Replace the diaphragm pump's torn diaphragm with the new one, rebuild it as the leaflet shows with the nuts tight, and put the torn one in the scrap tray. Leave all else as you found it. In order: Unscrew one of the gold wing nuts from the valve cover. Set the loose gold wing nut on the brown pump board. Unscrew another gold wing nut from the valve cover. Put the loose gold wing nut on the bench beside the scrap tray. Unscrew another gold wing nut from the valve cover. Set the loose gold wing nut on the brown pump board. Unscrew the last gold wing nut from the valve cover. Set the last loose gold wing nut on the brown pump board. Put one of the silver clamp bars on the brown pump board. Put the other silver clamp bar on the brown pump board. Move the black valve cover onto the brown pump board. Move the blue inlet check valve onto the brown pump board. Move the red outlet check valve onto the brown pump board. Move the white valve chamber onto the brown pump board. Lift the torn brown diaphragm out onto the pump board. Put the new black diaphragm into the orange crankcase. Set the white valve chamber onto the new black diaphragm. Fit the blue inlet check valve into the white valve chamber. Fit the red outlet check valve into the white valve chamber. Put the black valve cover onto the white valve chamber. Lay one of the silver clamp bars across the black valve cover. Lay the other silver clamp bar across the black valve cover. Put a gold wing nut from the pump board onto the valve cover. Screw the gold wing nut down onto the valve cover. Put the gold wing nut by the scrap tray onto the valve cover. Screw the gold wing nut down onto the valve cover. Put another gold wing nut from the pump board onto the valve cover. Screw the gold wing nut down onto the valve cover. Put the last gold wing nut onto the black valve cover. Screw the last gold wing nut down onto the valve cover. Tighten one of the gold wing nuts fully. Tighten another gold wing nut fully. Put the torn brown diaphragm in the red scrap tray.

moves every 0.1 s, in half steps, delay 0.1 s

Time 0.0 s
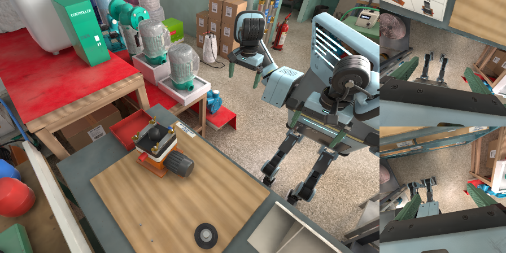C548 R553627428500600499427500568110e567602498 L593623350501600501427500569110e654604320

hold
R500496500 L500496500
R502488501e504488501 L502488501e501488502
R502476501e505474503 L501476502e505474505
R501466502e507462504 L501464502e504462507
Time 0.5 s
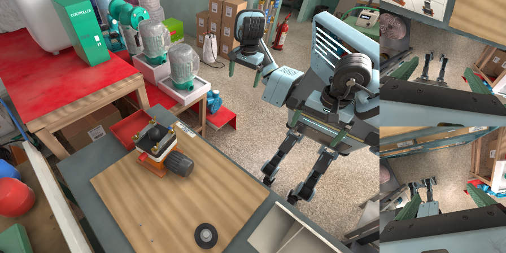C548 R553624428500600499427500568110e567599498 L593620350501600500427500569110e654601320

R501456502e508456502 L500456500e504458509
R500448500e511450499 L500446500e505454514
R501448498e509452498 L500448500e505454514
R500456500499500502500e506456500 L502456501498500501500e504456509
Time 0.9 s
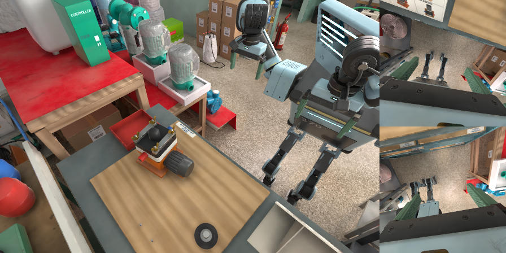C548 R553613428500600499427500568110e569589498 L593609350500600501428500569110e655592323

R500458500e506458502 L500460500e504458507
R500458500e506458502 L500458500e504458509
R500460500e506458502 L500460500e502460509
R500460500e506458502 L500458500e502460507
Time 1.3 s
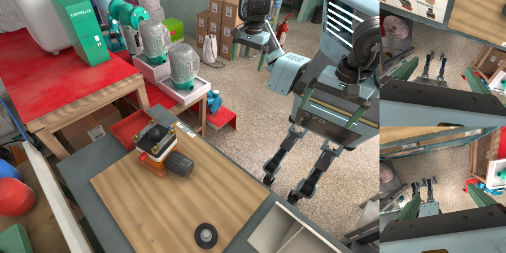C548 R553604428499600499427500568110e571580498 L593600350500600500428500569110e656583325

R500458500e506456502 L500458500e504458509
R500458500498500499500e506456502 L500458500e504458507
R500460500e505456503 L500460500e504458507
R500456500e506454502 L500456500e504456509
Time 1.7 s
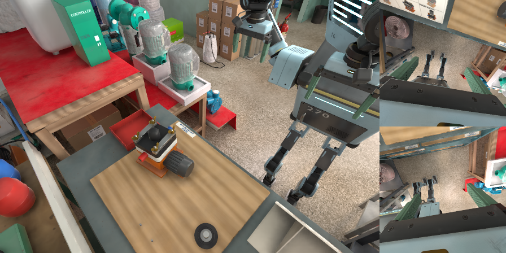C548 R553596428499600498427501568110e572570498 L593591350500600500428500569110e657574327

R500456500e504452499 L502456501e504456509
R502458501e506454502 L502458501e504458507
R500460500e506454502 L500460500e502460507
R500458500e506452502 L498458499e502458509
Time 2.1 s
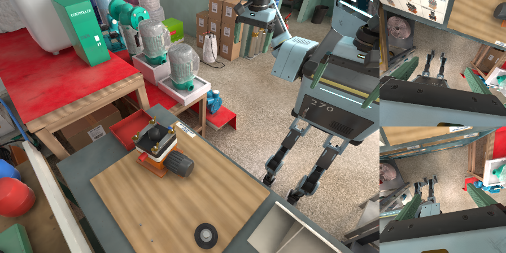C548 R553586428499600498427500568110e573560498 L593582350500600500427500569110e657565329

R498462499e504450501 L498462499e502458509
R498468499e503452503 L498470499e505462503
R499480498502500499500e499462502 L499482498501500498500e504472501
R497494497e496480499 L497496495e501488498
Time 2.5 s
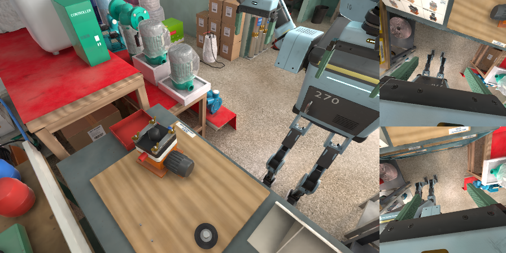C548 R553579428499600499427500568110e574550499 L593575350500600500428500569110e658557330

R497502497 Le499500498
hold
hold
L501496502
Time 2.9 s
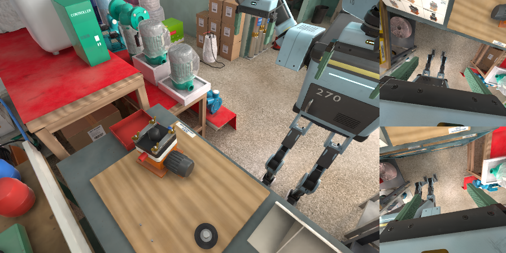C548 R553580427500600499427500568110e573550498 L593576350501600500427500569110e658557329

hold
B502498505
B507495517
B513491533
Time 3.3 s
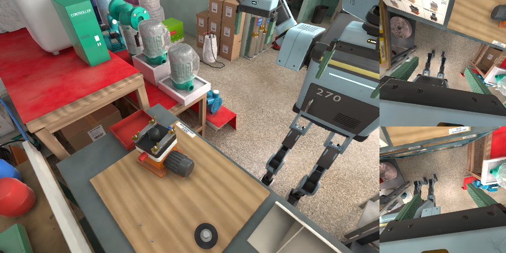C548 R552579425499600499426500567110e570550496 L593576348500600500426500567110e658557329

B520487548
B525483560
B528481567
L498500499502500501500 B529480571
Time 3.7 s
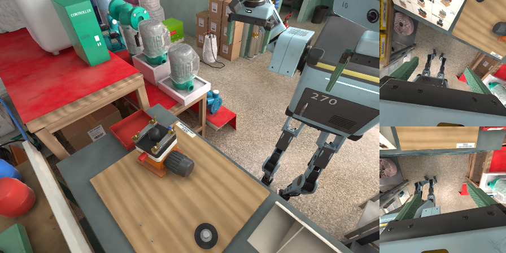C548 R541580402500600499416500554110e548550476 L595576333501600500416500554110e663557325

B529480571
B528481568
B525484562
B521487551
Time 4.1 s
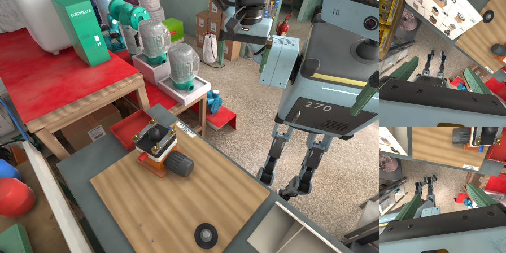C548 R534580373500600499407500536110e526550446 L600576316500600501407500536110e669557322

B515490538
B508494522
hold
hold
